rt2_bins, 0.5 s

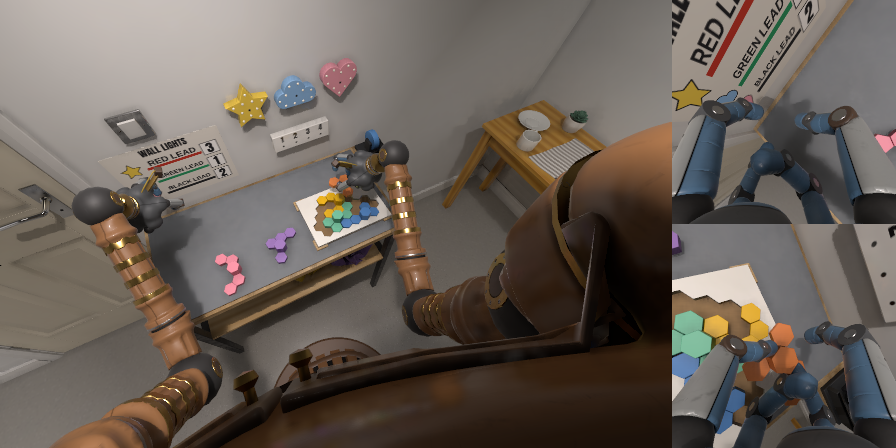R 690 -294 110, 50 28 -82, 48 -88 0, 32, tips 0 -26 179, 52 0 179, 1 25 180, 26 0 113. L 726 302 193, 54 -4 -84, -8 -100 0, 50, tips 0 35 179, 52 0 179, 0 -35 179, 26 0 113. Base. Camera 98 -25 916, 46 -18 -87, -36 -93 0

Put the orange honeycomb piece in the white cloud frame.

0 94 109 121 127 128 60 233 128 128 128 128 128 128 128 128 128 128 128 128 128 128 128 128 128 128 189 128 128 128 128 128 128 128 128 128 128 128 128 128 128 128
